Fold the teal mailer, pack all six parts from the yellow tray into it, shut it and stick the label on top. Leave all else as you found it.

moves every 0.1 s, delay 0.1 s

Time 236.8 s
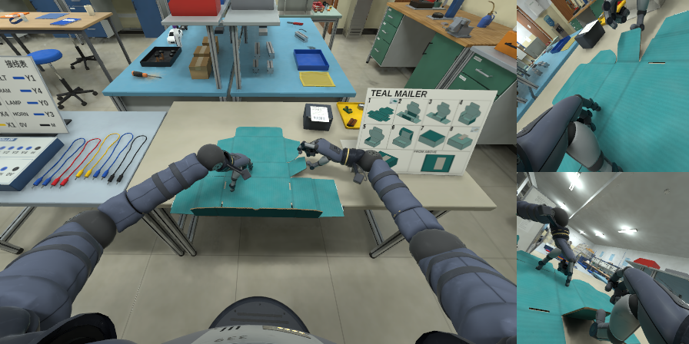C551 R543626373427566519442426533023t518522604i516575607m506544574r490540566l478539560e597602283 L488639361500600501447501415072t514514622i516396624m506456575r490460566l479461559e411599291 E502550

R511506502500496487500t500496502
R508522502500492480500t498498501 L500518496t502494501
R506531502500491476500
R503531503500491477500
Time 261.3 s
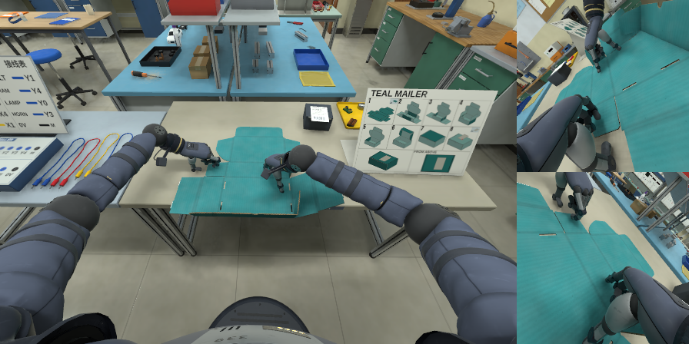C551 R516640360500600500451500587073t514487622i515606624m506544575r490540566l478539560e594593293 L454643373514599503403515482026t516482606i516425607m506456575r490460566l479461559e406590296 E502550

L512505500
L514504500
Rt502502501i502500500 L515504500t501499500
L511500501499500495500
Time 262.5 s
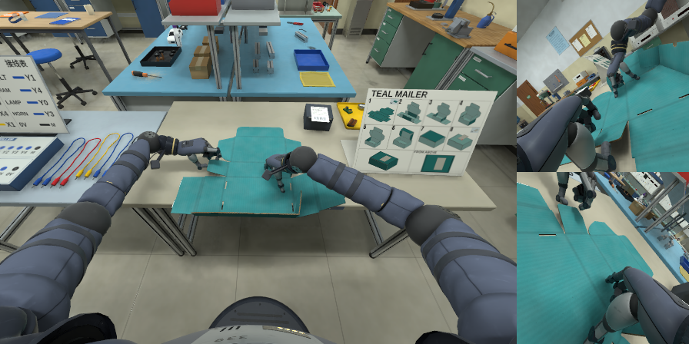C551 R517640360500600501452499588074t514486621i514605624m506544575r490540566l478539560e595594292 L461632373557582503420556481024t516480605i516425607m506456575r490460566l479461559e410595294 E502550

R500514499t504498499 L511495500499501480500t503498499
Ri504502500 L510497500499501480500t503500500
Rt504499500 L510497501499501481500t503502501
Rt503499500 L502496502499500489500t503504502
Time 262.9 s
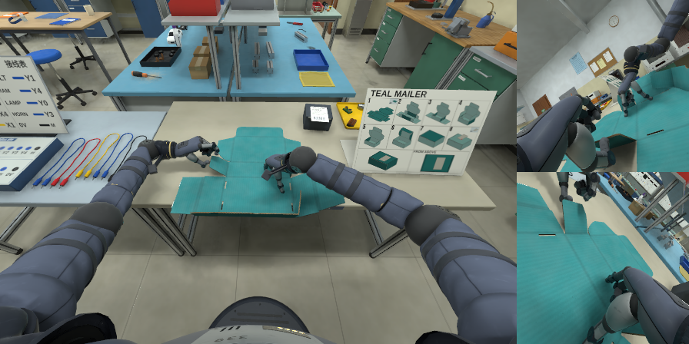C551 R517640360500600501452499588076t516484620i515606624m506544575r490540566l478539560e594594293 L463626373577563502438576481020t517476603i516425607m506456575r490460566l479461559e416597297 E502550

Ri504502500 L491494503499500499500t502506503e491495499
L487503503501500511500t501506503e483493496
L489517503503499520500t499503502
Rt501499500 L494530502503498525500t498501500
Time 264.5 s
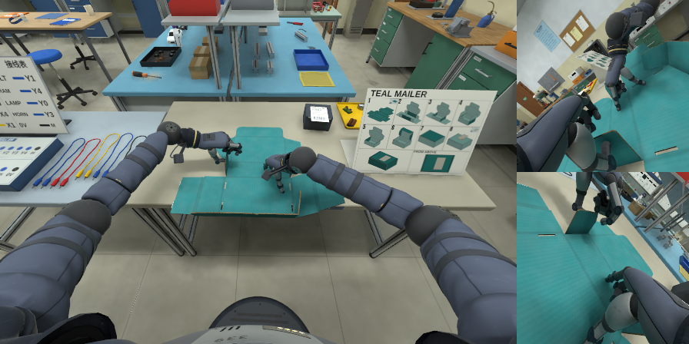C551 R516640360499600501452499588077t515484620i515606623m506544575r490540566l478539560e594594292 L484627373542590508411543483025t516481606i516425607m506456575r490460566l479461559e411594296 E502550

Rt499500500 L530516501
Ri504500500 L526523502
L522527502
L514521502
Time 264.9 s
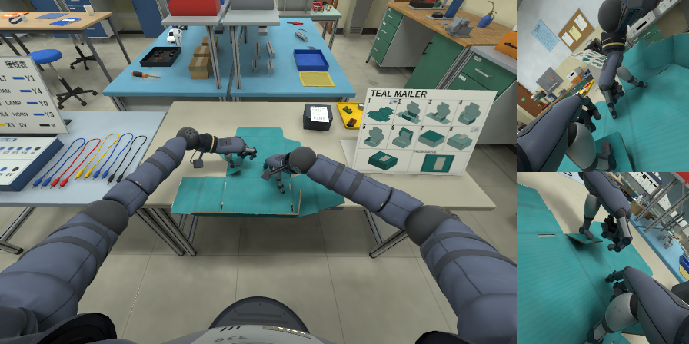C551 R516640360499600501452499588077t515483620i515606623m506544575r490540566l478539560e594594292 L493634373542590508411543483025t516481606i516425607m506456575r490460566l479461559e419598297 E502550

L506511502
Ri503499500 Lt500501500
Ri503497501 L499501502
Ri503495502 L491491502
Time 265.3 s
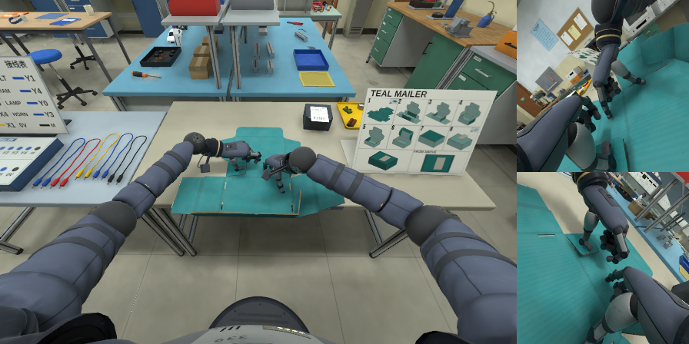C551 R516640360499600501452499588077t515483620i515606622m506544575r490540566l478539560e594594292 L495636373542590508411543483026t516481606i516425607m506456575r490460566l479461559e420599297 E502550

Ri503493503 L480478502
Ri503491503 L470474502e475487498
Ri503489503 L463478502499500501500
Ri503488504 L460480502498500508500
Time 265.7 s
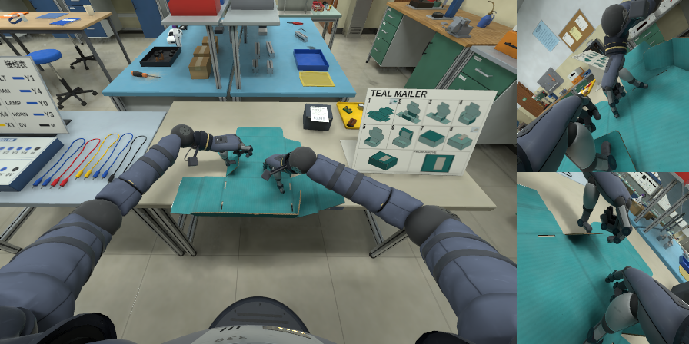C551 R516640360499600502452498588077t515483620i515605623m506544575r490540566l478539560e594594292 L483627373541591508411542483026t516482606i516425607m506456575r490460566l479461559e411594296 E502550

Ri503487504 L462479501496500516500
Ri504487504 L462484492495498518500
L460491480496495516500
L458498470496493513500
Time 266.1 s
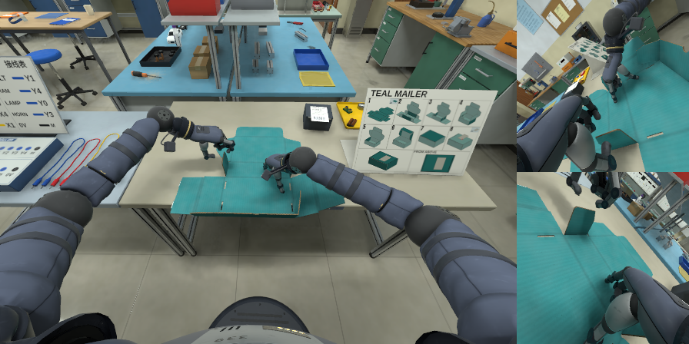C551 R516640360499600502452498588077t515482619i515604624m506544575r490540566l478539560e594594292 L466619368519598505404519478026t516482606i516425607m506456575r490460566l479461559e398585293 E502550

L458501464496492510500
L459502461496492509500
Rt499501501 L459501461497492509500e461479461
L462503459497492507500
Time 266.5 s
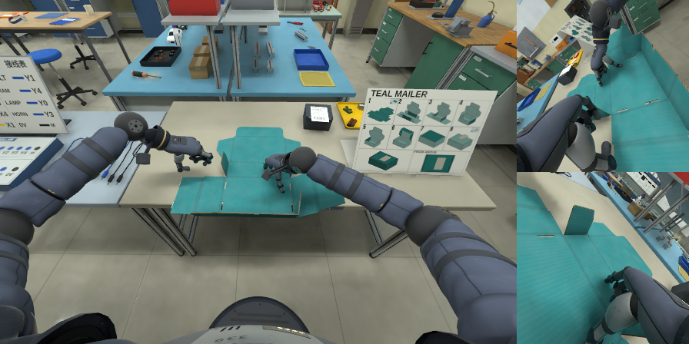C551 R516640360499600502452498588077t515482619i515604624m506544575r490540566l478539560e594594292 L447619351504600502406504466026t516482606i516425607m506456575r490460566l479461559e381578277 E502550

L467506455498491504500
L477511451500491500500
L488515447502492496500
Rt499503501 L494517444503492493500
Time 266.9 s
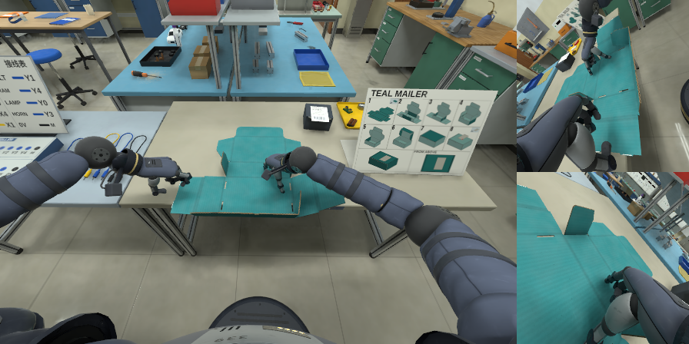C551 R516640360499600502452498588078t515481620i515604624m506544575r490540566l478539560e594594292 L437623329502600503412503454026t516482606i516425607m506456575r490460566l479461559e368565255 E502550

L495517443503492492500
L502521451505491490500
L512526464508490487500
L518528476509491487500
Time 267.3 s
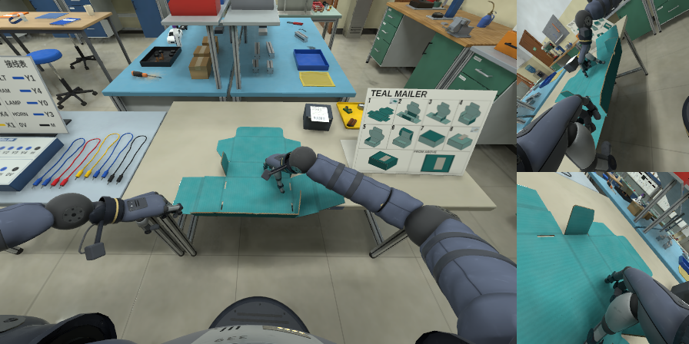C551 R516640360499600502452498588077t515482620i515604624m506544575r490540566l478539560e594594292 L439632308516598512420521443026t516482606i516425607m506456575r490460566l479461559e364546243 E502550

L520526484509492487500
L519520489508494489500
L511511495504497494500
L503504501501499498500
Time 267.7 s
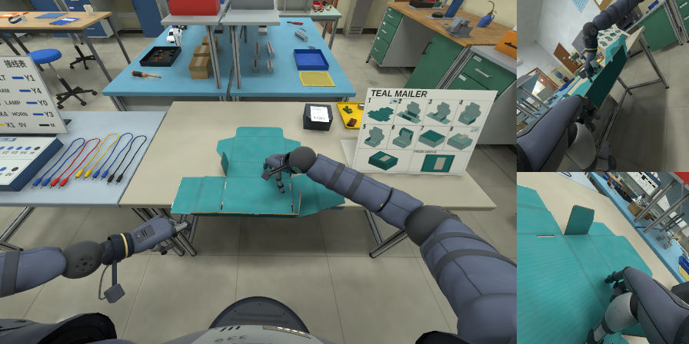C551 R516640360499600502452498588077t514482620i515604624m506544575r490540566l478539560e594594292 L446640302529593525430538440026t516482606i516425607m506456575r490460566l479461559e365553244 E502550

hold
hold
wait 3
L500501503
hold
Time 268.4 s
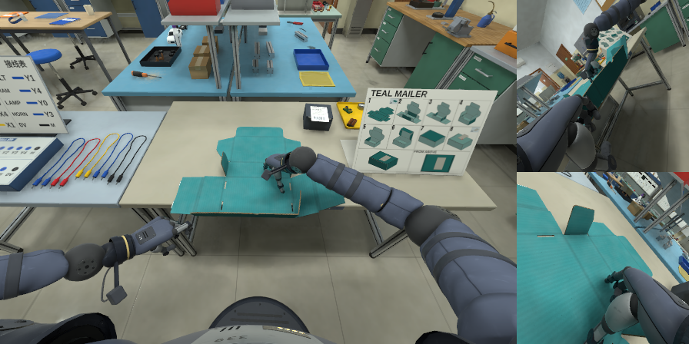C551 R516640360499600502452498588077t514482620i515604624m506544575r490540566l478539560e594594292 L446640303529592525430538440026t516482606i516425607m506456575r490460566l479461559e365553244 E502550

Ri503487503
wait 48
Rt500502501
hold
hold
hold
hold
hold
hold
hold
hold
hold
Le500500499
Re497503501 Le500503496
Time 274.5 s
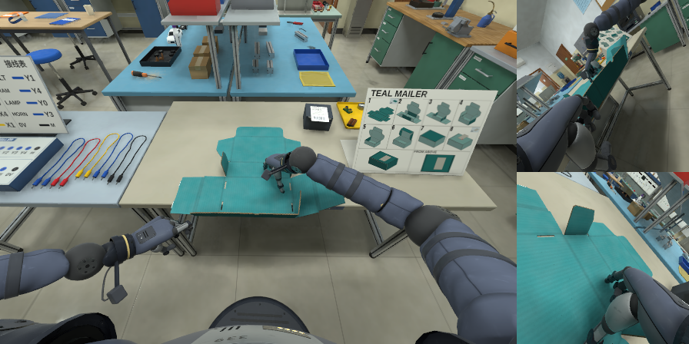C551 R516640360499600502452498588077t515482620i515604624m506544575r490540566l478539560e594594292 L446640303529592525430538440026t516482606i516425607m506456575r490460566l479461559e365553244 E502550

hold
hold
Le499506493
hold
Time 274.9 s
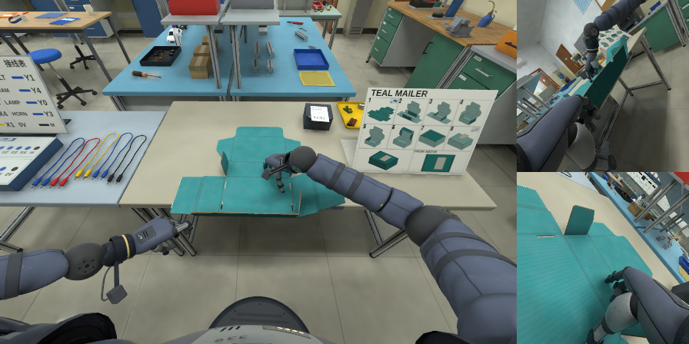C551 R516640360499600502452498588077t515482620i515604624m506544575r490540566l478539560e594594292 L446640303529592525430538440026t516482606i516425607m506456575r490460566l479461559e365554242 E502550

Le500507491
Le501510488
Le501511485
hold
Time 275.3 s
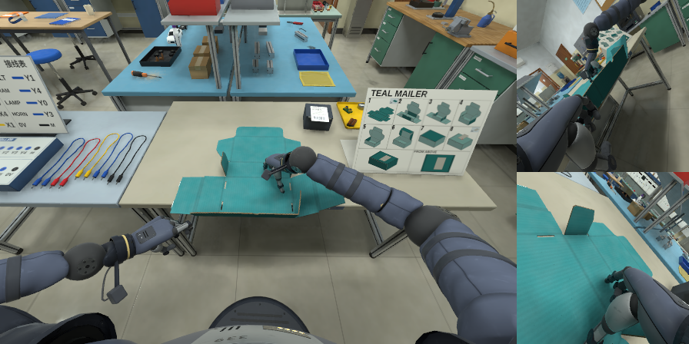C551 R516640360499600502452498588077t515482620i515604624m506544575r490540566l478539560e594594292 L446640303529593525430538440026t516482606i516425607m506456575r490460566l479461559e365558237 E502550

Le501507491
hold
hold
hold
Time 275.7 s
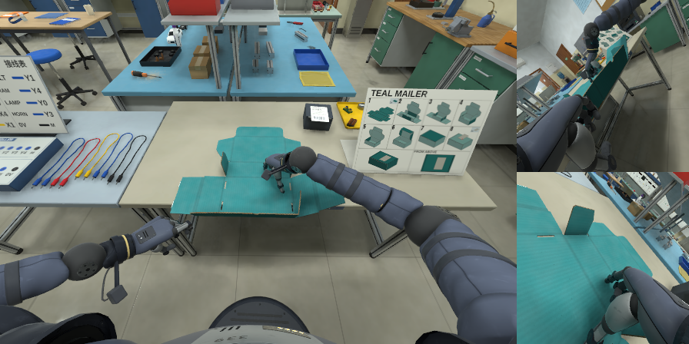C551 R516640360499600502452498588077t514482620i515604624m506544575r490540566l478539560e594594292 L446640303529592525430538440026t516482606i516425607m506456575r490460566l479461559e365560235 E502550

hold
hold
hold
hold
hold
hold
hold
Rt499502501
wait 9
Rt500502500
hold
Rt500502501
hold
hold
hold
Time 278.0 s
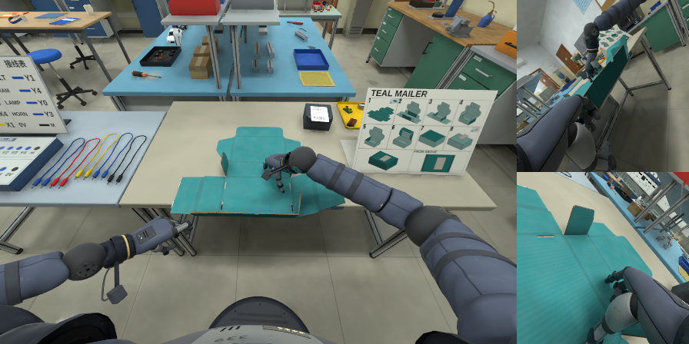C551 R516640360499600502452498588077t514482620i515604624m506544575r490540566l478539560e594594292 L446640303529592525430538440026t516482606i516425607m506456575r490460566l479461559e365560235 E502550

hold
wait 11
R502515497496500498500 L502505507502498497500t499507507i499491508
R502516496497500498500 L505509513505496495500t499511513i499488513
R502516496497499498500 L507509516506496494500
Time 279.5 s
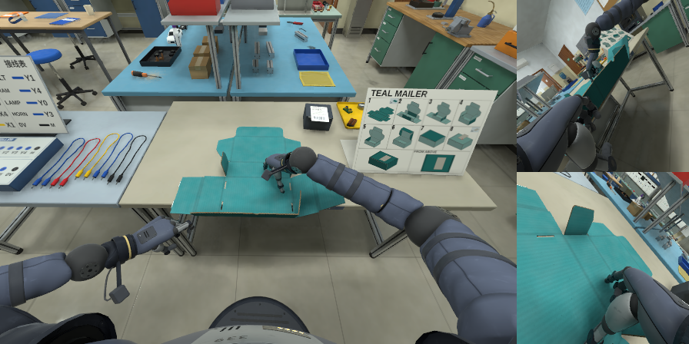C551 R516640360499600503452497588077t514482620i516604624m506544575r490540566l478539560e594594292 L447641305531590529433543439037t516488614i515416616m506456575r490460566l479461559e366564235 E502550

R502516496497499498500 L507508519504495494500
L505506527503494496500t498501502
Rt500503501 L505502530500493500500t500500501
L505497530496492503500
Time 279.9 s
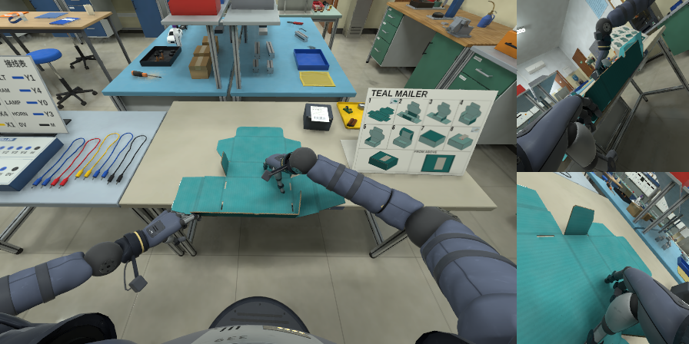C551 R516640360499600503452497588077t514481619i515603624m506544575r490540566l478539560e595594291 L450643316533587536441549436043t515493620i515413620m506456575r490460566l479461559e371580231 E502550

L506494524491491507500e544569472
Rt500502501 L508492520487491511500e541557496
Ri502488503 L513490518484489512500e538547519
L518488517483487512500i499499499e538543536
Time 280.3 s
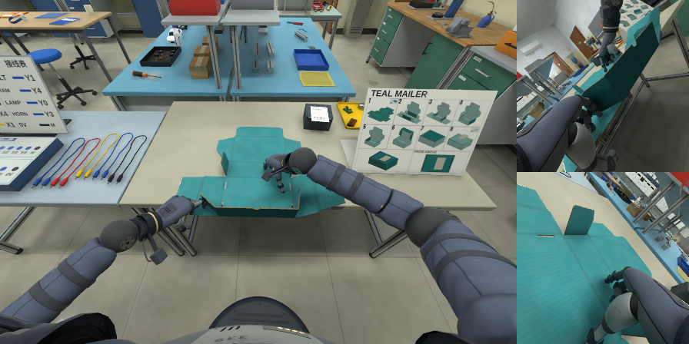C551 R516640360499600503452497588077t514482619i515603624m506544575r490540566l478539560e595594292 L454640324518596523445529421042t515493620i515414621m506456575r490460566l479461559e389605228 E502550

L522487515483485511500
L525487512483484509500
Rt501502501 L528487508487484507500i500499500
L529488501492485504500i500499500
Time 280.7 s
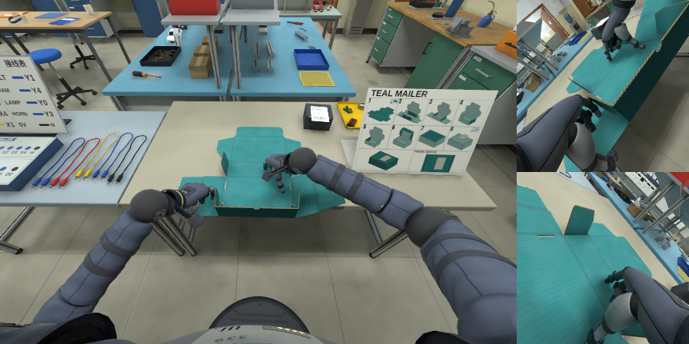C551 R516640360499600503452497588077t514482619i515603624m506544575r490540566l478539560e595594291 L465634328502600502467502406043t515493620i514413620m506456575r490460566l479461559e406619247 E502550

L529490496496485502500
L528493493498485501500
R502516496 L528495492499485501500i501499501
L528497489500485501500
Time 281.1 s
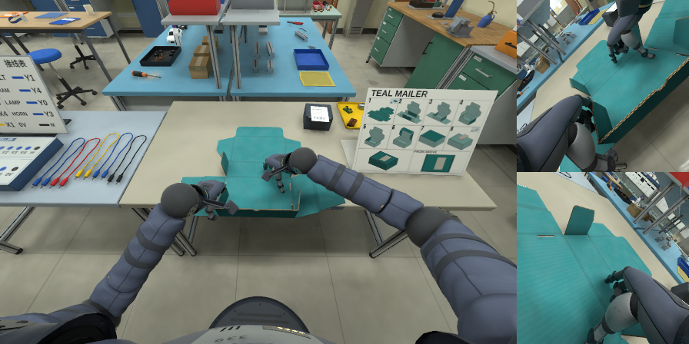C551 R516640360499600503452496588077t514481619i515603624m506544575r490540566l478539560e595594291 L476630324501600500490500401043t515493620i515412620m506456575r490460566l479461559e422625254 E502550

L526498485500488500500
L523501480500494500500i500501500
L516502482499498501500
L508502490
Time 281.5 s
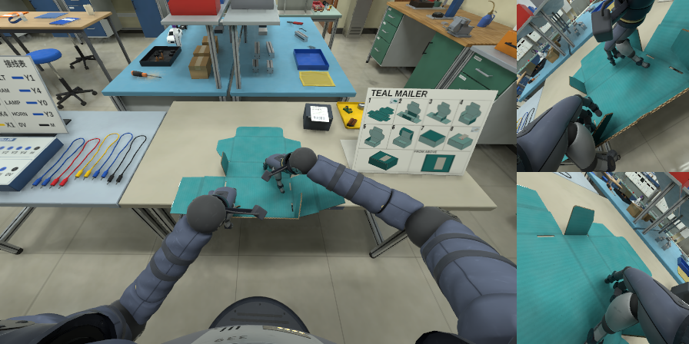C551 R516640360499600503452496588077t514482619i515604624m506544575r490540566l478539560e594594292 L484630317500600500499500400043t516493620i515413621m506456575r490460566l479461559e432628252 E502550

hold
hold
L494502508500502500500
L481505522500506500500m500501500
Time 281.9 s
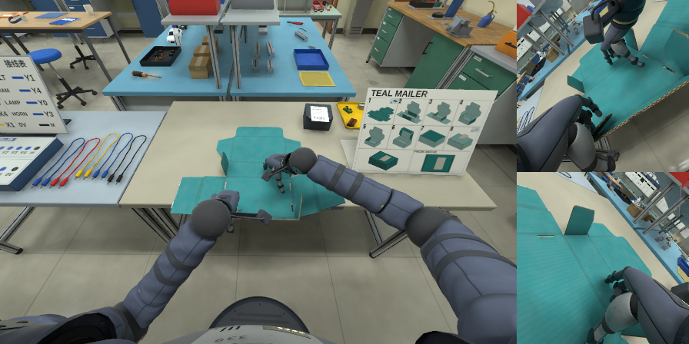C551 R516640360499600503452496588077t514482619i515604624m506544575r490540566l478539560e594594292 L484630317500600500498500400043t515493620i515413620m506456574r490460566l479461559e431628252 E502550

L469506528500510500500
L461505524500515499500
L461496516500519500500
L467479511500522500500m500499500
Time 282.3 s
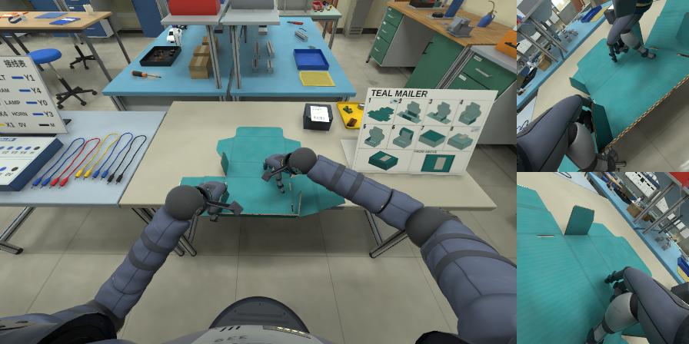C551 R516640360499600503452496588077t514482619i515603624m506544575r490540566l478539560e595594291 L469631326500600500477500403043t516493620i515413620m506457574r490460566l479461559e415622253 E502550

L472467509500526499500
L471467508500531499500
L466478508501535498500
L461492509502536496500
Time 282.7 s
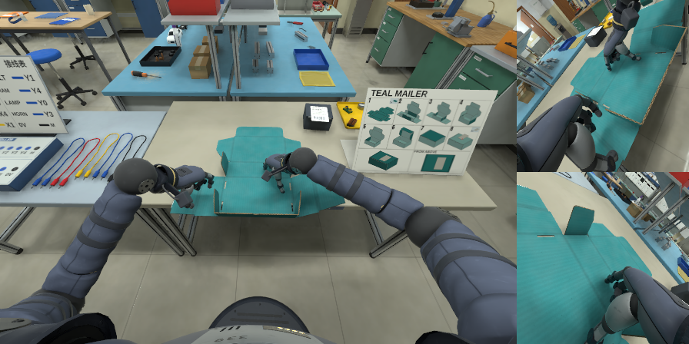C551 R516640360499600503452496588077t514481619i515603624m506544575r490540566l478539560e595594291 L454618330502600501432502427043t516493620i515413620m506456574r490460566l479461559e397610258 E502550

Ri503488503 L458504508505535493500e473481483
L458510506508530487500e485492476
L462513504512522479500e498504471
L469515502515511472500e513518467
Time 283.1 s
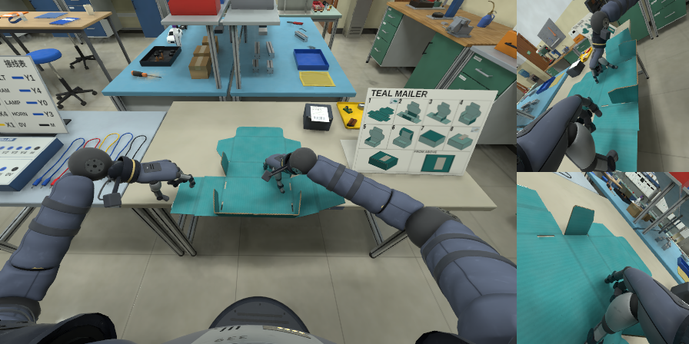C551 R516640360499600503452496588077t515482619i515603624m506544575r490540566l478539560e595594291 L439620332522597509413524458043t516493620i515413620m506456574r490460566l479461559e389606248 E502550

L475518500515503468500e526527470
L477520499515500466500
L482517499512500472500
L492510500506500486500
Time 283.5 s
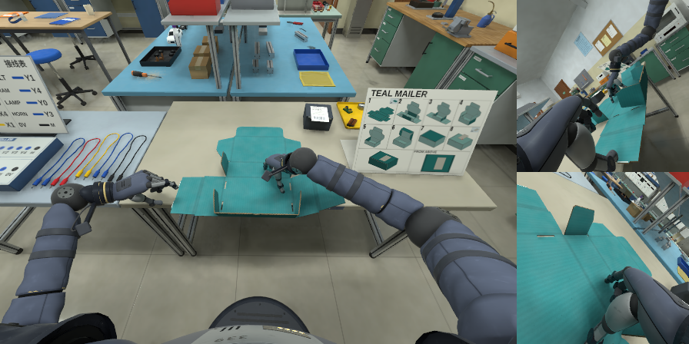C551 R516640360499600503452496588077t514481619i515603624m506544575r490540566l478539560e595594291 L430626332562573528434568470043t516493620i515413620m506456574r490460566l479461559e401616239 E502550

hold
L502501502500501500500
hold
hold
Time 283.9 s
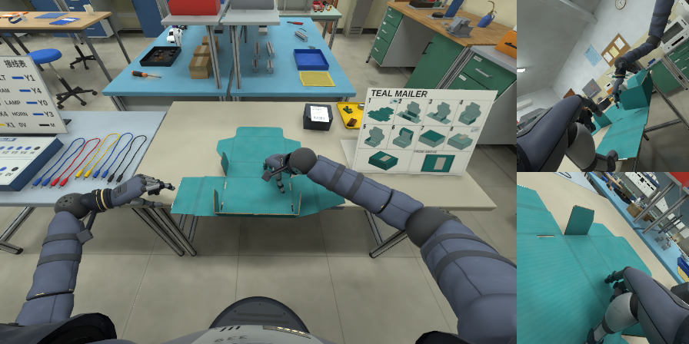C551 R516640360499600503452496588077t514481619i515603624m506544575r490540566l478539560e595594291 L430627332565570529436571472043t516493620i515413620m506456574r490460566l479461559e402617240 E502550

Ri502488503 L501501501
hold
L501502501499500500500
L501502501
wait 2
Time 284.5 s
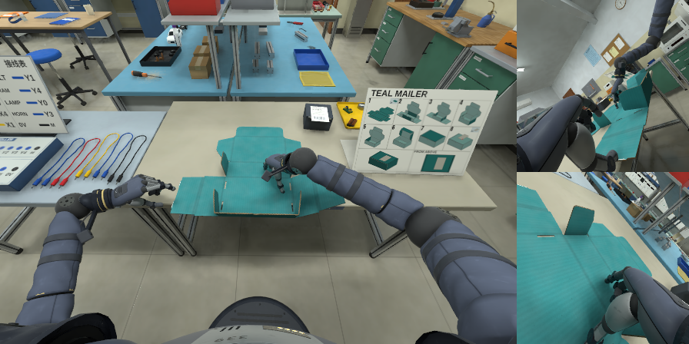C551 R516640360499600503452496588077t514481619i515603624m506544575r490540566l478539560e595594291 L430627331565571529436571471043t516493620i515413620m506456574r490460566l479461559e402617239 E502550

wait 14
Ri503488503
hold
hold
hold
L502514501
L504526501
L509526501500501499500
L513519502501501497500
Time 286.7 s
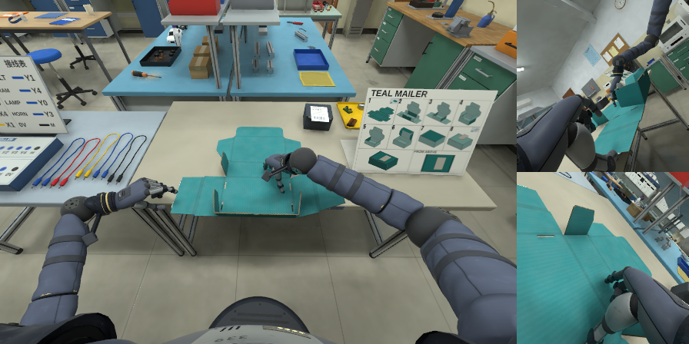C551 R516640360499600503452496588077t514481619i515603624m506544575r490540566l478539560e595594291 L432633331565570528436571471043t516493620i515413620m506456574r490460566l479461559e405619240 E502550

L518507502502500496500
L522496502502501496500
L518483504500504501500
Ri502488503 L513473507497507506500
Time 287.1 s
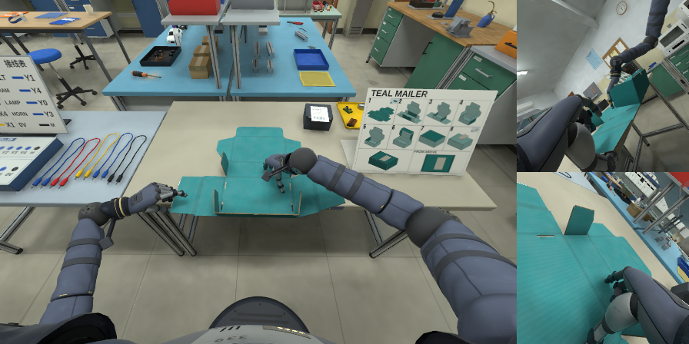C551 R516640360499600503452496588077t514481619i515603624m506544575r490540566l478539560e595594291 L440634331569566529439575474043t515493620i515413620m506456574r490460566l479461559e409621240 E502550

L511468509497509508500
L513467509497510508500t499500499
L517467510497510508500
L521469510498511508500
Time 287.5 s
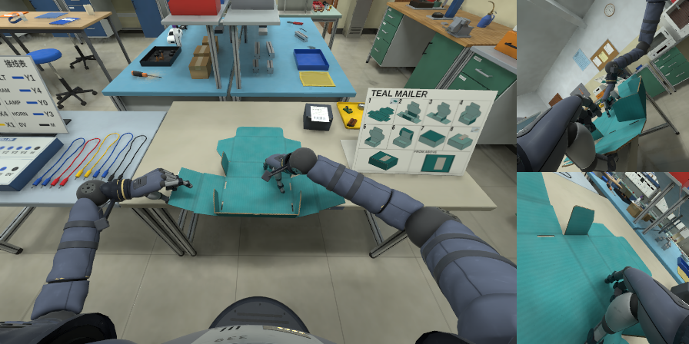C551 R516640360499600503452496588078t514481619i515603624m506544575r490540566l478539560e595594291 L445621334564575517427566480044t515494619i515413620m506456574r490460566l479461559e402616251 E502550

L524471510499511507500
L527473509499510507500
L530477509499508507500
L533480508499505507500
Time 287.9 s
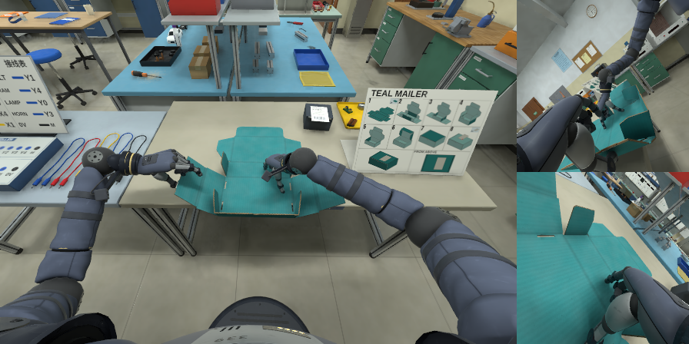C551 R516640360499600503452496588077t514481619i515603624m506544575r490540566l478539560e595594291 L455609337556582506418557491044t515494619i515413620m506456574r490460566l479461559e401611265 E502550

L535484508499503507500
L536488508499501507500
L537492508499500507500
L532494508500500507500t499498500
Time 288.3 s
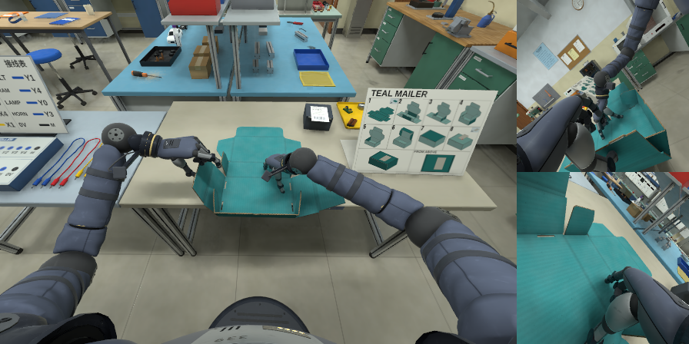C551 R516640360499600503452496588078t514481619i515603624m506544575r490540566l478539560e595594291 L472602340546589502411546494044t515494619i515413620m506456574r490460566l479461559e406608276 E502550

L504499505500500503500
R502514496 L473503502500500499500
R502505494495496497500 L462501502500500503500
R501496491494492497500 L468496502499500512500
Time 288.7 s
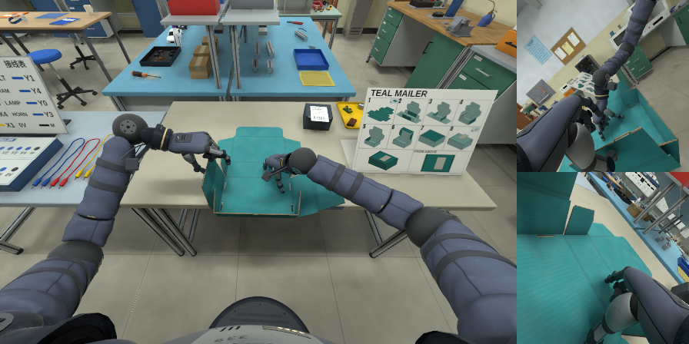C551 R516640360499600503451497587077t515482619i515604624m506544575r490540566l478539560e595594292 L468602340543590502410543494043t514492619i515413620m506456574r490460566l479461559e402605276 E502550

R498495486496483498500t500502502 L482489504499500521500
R494498481498475499500t500504503 L494488507498500524500t500500501
R492500479499472499500 L505499521499501519500
R491501479499471499500t500502501i500499500 L513514537500503511500t501501500
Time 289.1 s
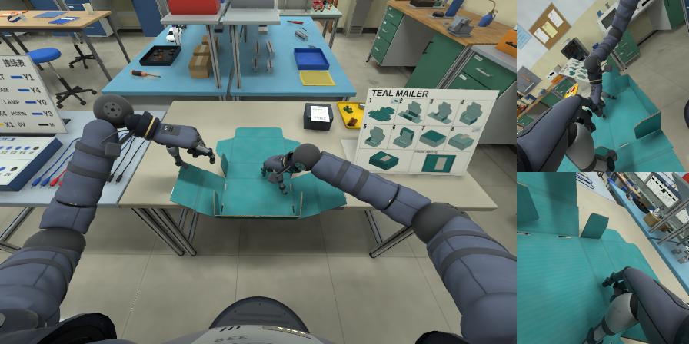C551 R514638352502600499425502567066t515487623i517593627m506544575r490540566l478539560e598590292 L461599345513599500401513494043t514492620i515413620m506456574r490460566l479461559e400595287 E502550

R490501480499471500500i500501500 L517521546500504506500
R491502480499472500500 L518522548500503505500
R492505480499474500500i500502499 L519522547500503505500
R493508482499478500500e496498504 L518524544501503505500
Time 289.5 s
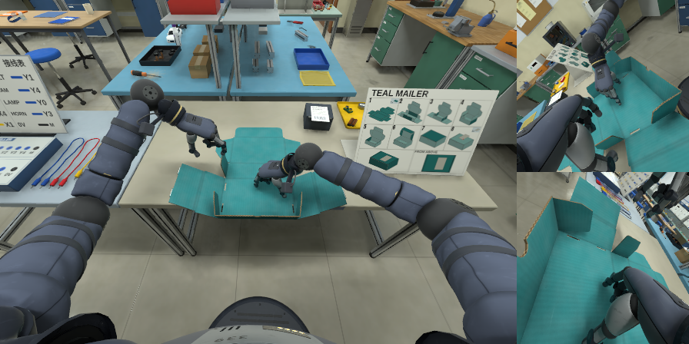C551 R511638344502600500407502535067t515487623i516595627m506544575r490540566l478539560e598588293 L467607362505600499400505498043t515493619i515413620m506456574r490460566l479461559e415589300 E502550

R496513488499486500500i500501500 L514528537501503504500
R499517494 L510531528501502503500
R500518496i503499501 L505532517
L501533508
